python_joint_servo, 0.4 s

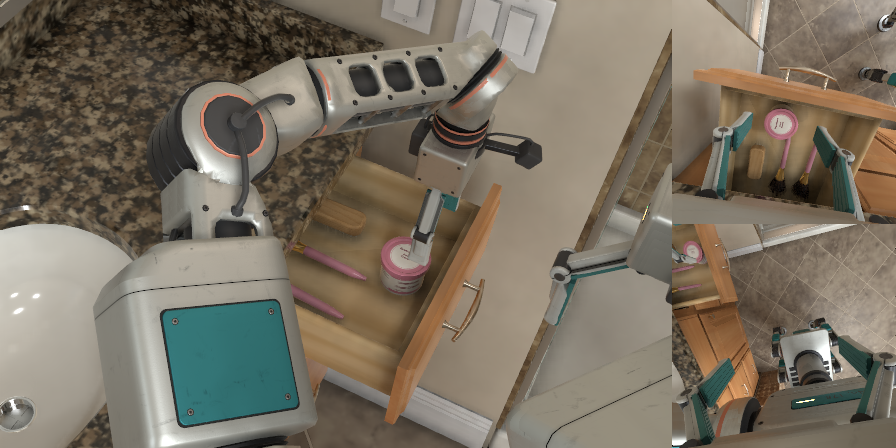R joints 162 -3 -85 76 -88 127 -138, 410 83 441, 0 0 -100, 0 -100 0, 144. L joints -38 143 51 81 -90 89 96, 701 337 137, 1 0 -100, -100 0 -1, 92. Torso joints 131. Camera -98 174 1097, 59 22 -77, 44 -90 8
right.servo_j([2.824, -0.049, -1.480, 1.333, -1.530, 2.215, -2.417])
right.gripper.move(0.144)
left.servo_j([-0.659, 2.491, 0.895, 1.412, -1.571, 1.558, 1.676])
left.gripper.move(0.092)
torso.move(0.131)

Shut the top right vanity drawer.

right.servo_j([2.827, -0.051, -1.480, 1.330, -1.531, 2.216, -2.419])
left.servo_j([-0.774, 2.562, 1.081, 1.464, -1.695, 1.612, 1.853])
